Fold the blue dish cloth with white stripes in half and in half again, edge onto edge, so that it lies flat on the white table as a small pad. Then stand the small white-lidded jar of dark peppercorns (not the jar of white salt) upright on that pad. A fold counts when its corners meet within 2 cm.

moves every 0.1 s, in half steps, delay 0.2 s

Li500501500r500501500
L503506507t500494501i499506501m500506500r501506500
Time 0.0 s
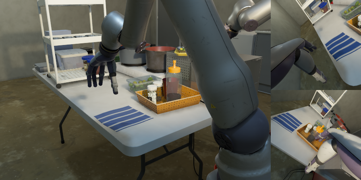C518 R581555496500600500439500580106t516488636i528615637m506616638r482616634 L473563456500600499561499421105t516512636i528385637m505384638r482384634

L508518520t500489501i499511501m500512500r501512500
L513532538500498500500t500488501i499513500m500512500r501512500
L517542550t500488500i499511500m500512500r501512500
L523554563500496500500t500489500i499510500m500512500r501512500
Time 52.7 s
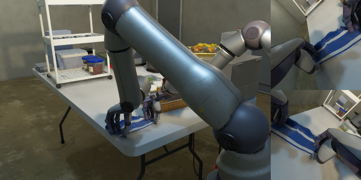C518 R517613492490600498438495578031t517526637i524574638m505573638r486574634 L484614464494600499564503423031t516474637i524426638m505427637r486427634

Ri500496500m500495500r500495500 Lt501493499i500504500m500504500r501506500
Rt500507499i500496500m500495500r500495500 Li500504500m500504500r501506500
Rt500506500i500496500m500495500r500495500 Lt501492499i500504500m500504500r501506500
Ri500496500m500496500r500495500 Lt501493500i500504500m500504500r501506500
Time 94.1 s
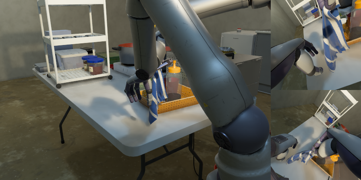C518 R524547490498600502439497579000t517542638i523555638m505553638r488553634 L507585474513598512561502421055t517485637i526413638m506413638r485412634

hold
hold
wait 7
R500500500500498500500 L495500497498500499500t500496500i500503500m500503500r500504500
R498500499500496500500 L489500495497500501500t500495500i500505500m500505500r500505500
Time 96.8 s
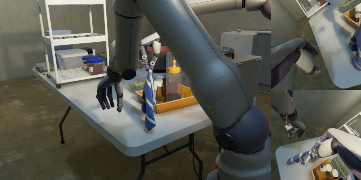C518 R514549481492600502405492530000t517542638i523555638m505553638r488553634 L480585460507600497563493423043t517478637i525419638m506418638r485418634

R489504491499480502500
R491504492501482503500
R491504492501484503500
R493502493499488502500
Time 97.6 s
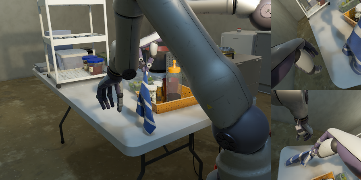C518 R510551477490600501401490505000t517542638i523555638m506553638r488553634 L480585460507600497563493423043t517478637i525419638m506418638r485418634

hold
R500500500
hold
hold
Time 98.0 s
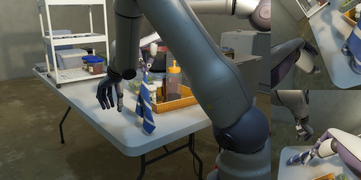C518 R510551477490600500401490504000t517542638i523555638m505553638r488553634 L480585460507600497563493423043t517478637i525419638m506418638r485418634

hold
hold
hold
hold
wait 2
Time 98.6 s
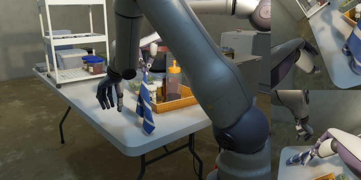C518 R510551477490599500401490504000t517542638i523555638m506553638r488553634 L480585460507600497563493423043t517478637i525419638m505418638r485418634

hold
hold
hold
hold
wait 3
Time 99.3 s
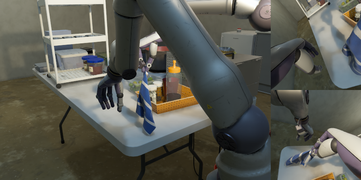C518 R510551477490599500401490504000t517542638i523555638m506553638r488553634 L480585460507600497563493423043t517478637i525419638m506418638r485418634

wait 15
L502500504495508497500t500501500i500499500m500499500r500499500
L502500508490518493500
L503500509490520493500
L504502508493516493500t500501500
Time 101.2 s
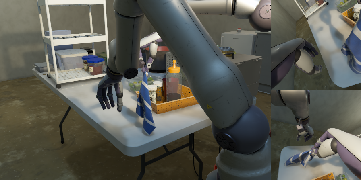C518 R510551477490600500401490504000t517542638i523555638m505553638r488553634 L480585461509599494560490421043t516478637i525418638m506418638r485417634

L500502507493514496500
L503500507493516496500
L503500507492516494500
L506502506492516494500
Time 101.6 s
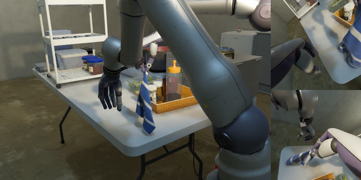C518 R510551477490600500401490504000t517542638i523555638m505553638r488553634 L480585462512598488549483414045t516479637i525418638m505417638r485417634

L507502507492516494500
L506500509493516493500
L508500510501516488500
L511502509510512485500
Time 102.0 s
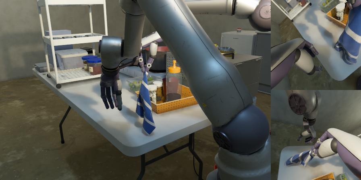C518 R510551477490600500401490504000t517542638i523555638m505553638r488553634 L482586464515597481537476410045t516479637i525418638m505417638r485417634

L511502509519506482500
L511502509526500479500
L509502511531498480500
L509502511531498480500
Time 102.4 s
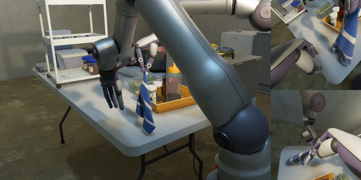C518 R510551477490599500401490504000t517542638i523555638m506553638r488553634 L484586466526596489528482406045t516479637i525418638m506417638r485417634

L511502509529496478500
L511502509528496480500
L509502508523498484500
L506502506518498488500
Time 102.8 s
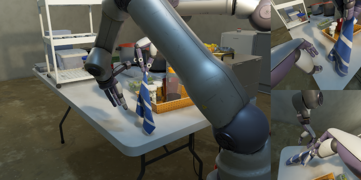C518 R510551477490599500401490504000t517542638i523555638m505553638r488553634 L487586470540591511529499404045t516479637i525418638m506417638r485417634

L503502502510498492500
L500502500
hold
hold
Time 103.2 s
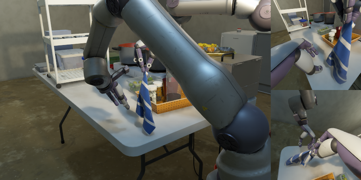C518 R510551477490599500401490504000t517542638i523555638m505553638r488553634 L489586471546586521530507405045t516479637i525418638m506417638r485417634

hold
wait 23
L510506507
L522514514
L530520520
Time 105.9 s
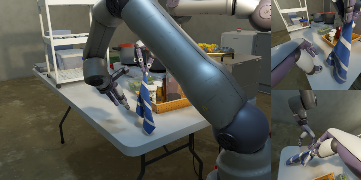C518 R510551477490600500401490504000t517542638i523555638m505553638r488553634 L489586471546586521530507405045t516479637i525418638m505417638r485417634

L530520520
L528518516
L525514512
L524510511
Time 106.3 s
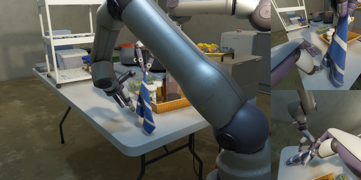C518 R510551477490600500401490504000t517542638i523555638m506553638r488553634 L495590475546586521530507405045t516479637i525418638m505417638r485417634

L522510507
L520510506
L517508507
L511504505
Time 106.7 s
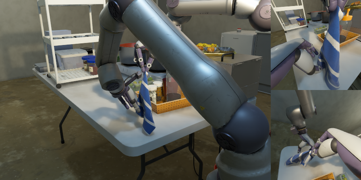C518 R510551477490600500401490504000t517542638i523555638m505553638r488553634 L500593477546586521530507405045t516479637i525418638m505417638r485417634

hold
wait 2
L501500498t500498500i500501500m500502500r500502500
Rt503527489i499484493m500492496 L503500499t500495500i500504500m500506500r500505500
Rt502525490i499485494 L506500499t500495500r500505500
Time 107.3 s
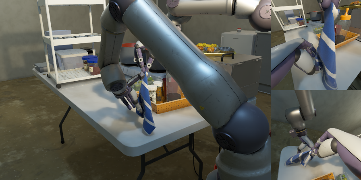C518 R510551477490600500401490504000t517542638i523555638m505553638r488553634 L502594478546586521530507405045t516479637i525418638m506417638r485417634

Rt502524491i499486494m500493496 Lt500495500i500504500m500506500r500505500
Rt502523491 L503498499t500496500i500504500m500506500r500505500
Rt502522492i499487495 L503498499t500496500i500504500m500506500r500505500
Rm500494497 Lt500496500i500504500m500506500r500505500
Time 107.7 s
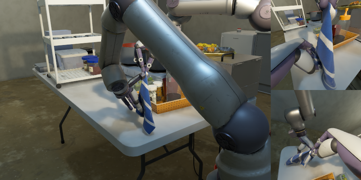C518 R510551477490599500401490504000t517542638i523555638m506553638r488553634 L503594478546586521530507405035t517474637i525422638m506424638r486422634

Rt502521492 L503500499t500496500i500504500m500506500r500505500
Ri499488495 Lt500495500i500504500m500506500r500505500
L503500499t500495500i500504500m500506500r500505500
Lt500495500i500504500m500506500r500505500
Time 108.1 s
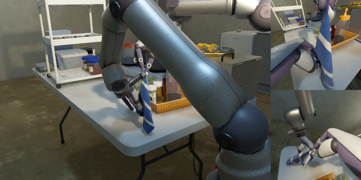C518 R510551477490599500401490504000t517542638i523555638m506553638r488553634 L503593478546586521530507405023t517469637i524427638m505432638r486429634

Lt500495500i500504500m500506500r500505500
Rt502521493 Lt500495500i500504501m500506500r500505500
Lt500495500i500504501m500506500r500505500
Lt500495500i500505500m500506500r500505500
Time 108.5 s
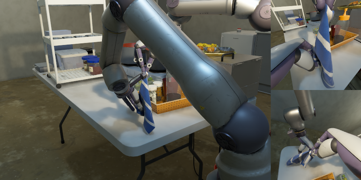C518 R510551477490600500401490504000t517542638i523555638m506553638r488553634 L504593478546586521530507405011t517463637i524432638m505439638r487435634

Lt500495500i499507500m500505500r500505500
Lt500495500i499507500r500506500
Lt499494499i499507499r500506500
Lt499492499i499507498
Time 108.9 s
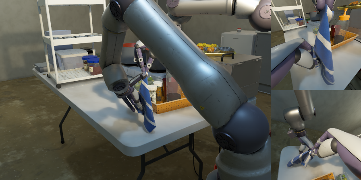C518 R510551477490599500401490504000t517542638i523555638m506553639r488553634 L504593478546586521530507405000t517458637i523438638m505446639r488441634

Lt500494498i500504499m500504498
R502500501 L497500498t500488496i499507498m500506497
R503502502 L494498494499500502500t501482493i499511496m500507496
R505504503 L491496489495500504500t501479492i499512495m500508495
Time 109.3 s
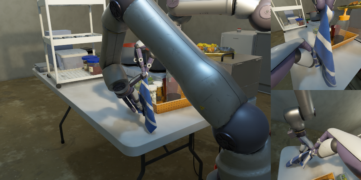C518 R510551477490599500401490504000t517542638i523555638m505553639r488553634 L504593478546586521530507405000t517457638i523442639m506445640r488447634

R507504504 L487494487494500506500
R509506508 L482490483491500506500
R511506509499500497500 L478486478490498508500t501480493m500508496
R515508510 L478482476487498508500
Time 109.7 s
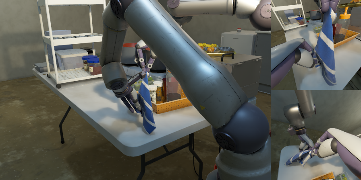C518 R511551478490599500401490504000t517542638i523555638m505553639r488553634 L502593476544588519530505405000t517457638i523443639m505445639r488447634

R515510510 L478478476487498508500
R515510513 L475474476486498510500
R515510513501500498500 L476472474485498512500
R517508514 L480466477484498513500
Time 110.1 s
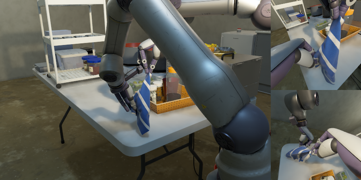C518 R514553480491600500400491504000t517542638i523555638m505553639r488553634 L497589470539591512531499405000t517457638i523443639m506445639r488447634

R517508514 L483458479482498512500
R519510515498500499500 L487452484482498512500
R518512512499500497500 L490452486485500512500
R517510511 L495450489485500512500
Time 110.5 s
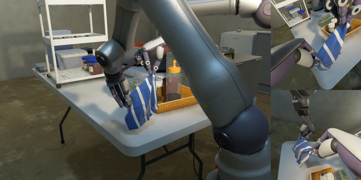C518 R517555483492600501400492504000t517542638i523555638m506553639r488553634 L491582465531595501533490406000t517457638i523443639m506445639r488447634

R514508512 L500452493485498512500
R514508512 L504454498488498511500
R512506511 L506458499490498508500
R511504509 L507466500491498506500
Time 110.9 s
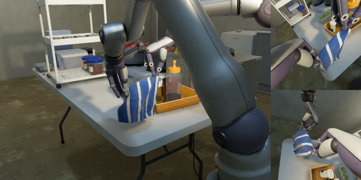C518 R521558486493600500400493504000t517542638i523555638m505553639r488553634 L490571462523597490535482408000t517457638i523443639m506445639r488447634

R508506506499500497500 L506474502492500504500
R505504503 L505482503495500504500
R503502502 L503488502
R503500502
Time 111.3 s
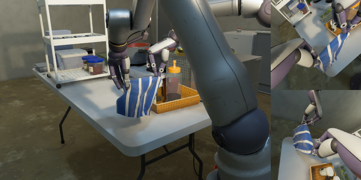C518 R523559487493600500400493504000t517542638i523555638m505553639r488553634 L491563462518597484537478410000t517457638i523442639m506445639r488447634

hold
hold
hold
hold
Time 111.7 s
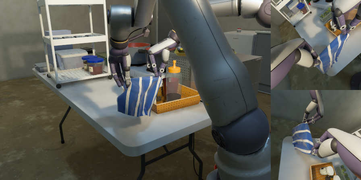C518 R524559488494600500400494504000t517542638i523555638m505553639r488553634 L492562462517597483537478410000t517457638i523442639m505445639r488447634

hold
hold
hold
hold
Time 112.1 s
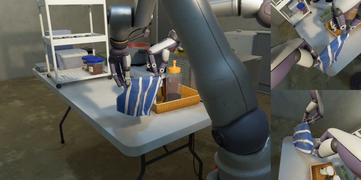C518 R524559488494600500400494504000t517542638i523555638m506553639r488553634 L492562462517597483537478410000t517457638i523442639m506445639r488447634

hold
R501502498 L501504498
R502502497500498500500 L502508497
R503502495 L503516495500498500500
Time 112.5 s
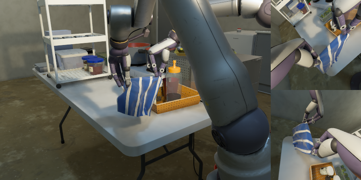C518 R524559488494600500400494504000t517542638i523555638m505553639r488553634 L492562462517597483537478410000t517457638i523442639m505445639r488447634

R504504493500496500500 L507524493
R505506489500494500500 L510530492
R506508487500494500500 L511532491500498500500
R506506487500494500500 L511534491
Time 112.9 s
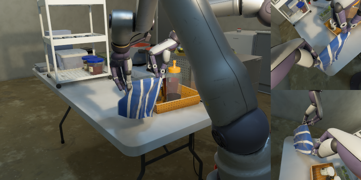C518 R524560486494600500400494502000t517542638i523555638m506553639r488553634 L493566461517597483538477410000t517457638i523442639m506445639r488447634

R506506487500494500500 L511534491500498500500
R505506489500496500500 L510532492
R507506490500496500500 L507526493500498500500
R504504493 L506520494500498500500
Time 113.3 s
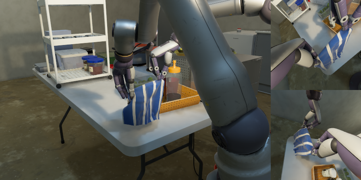C518 R526561484494600500400494497000t517542638i523555638m506553639r488553634 L495573459517597483539477411000t517457638i523442639m506445639r488447634

R503502495500498500500 L505512496
hold
hold
hold
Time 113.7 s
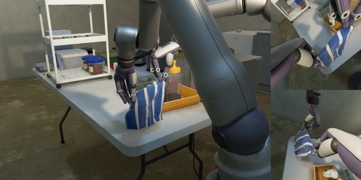C518 R527562482494600500400494495000t517542638i523555638m505553639r488553634 L497577458517597483540477411000t517457638i523442639m505445639r488447634

L500500500
hold
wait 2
L501500498498500511500
L501500498498500521500
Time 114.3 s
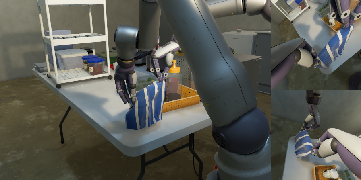C518 R527562482494600500400494495000t517542638i523555638m505553639r488553634 L496577458517597483540477411000t517457638i523442639m505445639r488447634

L503500499498500528500
L506502499498500532500
L507500500498500535500
L504500501500502536500
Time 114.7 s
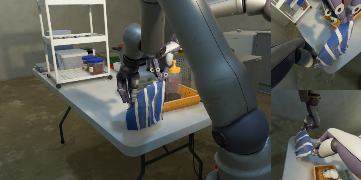C518 R527562482494600500400494495000t517542638i523555638m506553639r488553634 L496577457501598481544482412000t517457638i523442639m506445639r488447634

L504502501498502535500
L504502501498500532500
L504502501498500528500
L503502499499500519500
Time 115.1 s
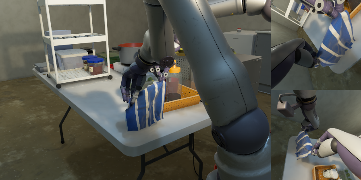C518 R527562482494600500400494495000t517542638i523555638m506553639r488553634 L496577457475595479546493412000t517457638i523442639m506445639r488447634

L500500500501500510500
hold
hold
hold
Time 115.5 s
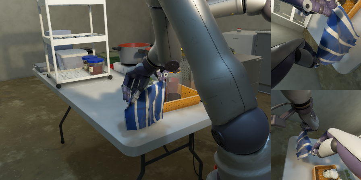C518 R527562482494600500400494495000t517542638i523555638m505553639r488553634 L496577457463591479547499412000t517457638i523442639m505445639r488447634

R503512495 L503512495493500496500
R507524490 L507524490488500492500
R511528488 L508528491489500491500
R511528488 L507528490489500491500
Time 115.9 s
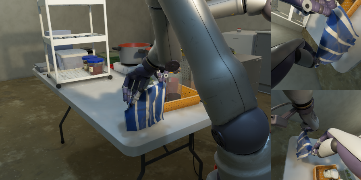C518 R527564481494600500400494495000t517542638i523555638m505553639r488553634 L497579456465591476547495412000t517457638i523442639m506445639r488447634

R511528491 L507526493489500491500
R509526494 L508524496491500492500
R507520500 L506520502
R506516506 L504516505
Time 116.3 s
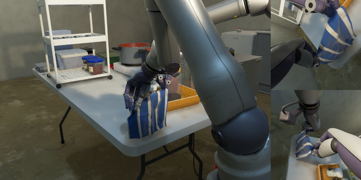C518 R529570479494600500400494495000t517542638i523555638m506553639r488553634 L499585454472591469546485412000t517457638i523442639m506445639r488447634

R504514512 L503514509502498501500
R503512514 L503512514
R502514516 L502512516503498502500
R498516518 L500514514503498502500
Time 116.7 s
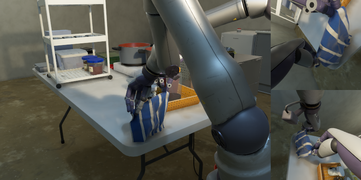C518 R530574481494600500400494495000t517542638i523555638m505553639r488553634 L500588456473591469546484413000t517457638i523442639m506445639r488447634

R488522521502502501500 L493518517506498502500
R482526524505506503500 L488520518509496504500
R477530528506506506500 L482522519511496505500
R474534531504506505500 L481524521511498505500
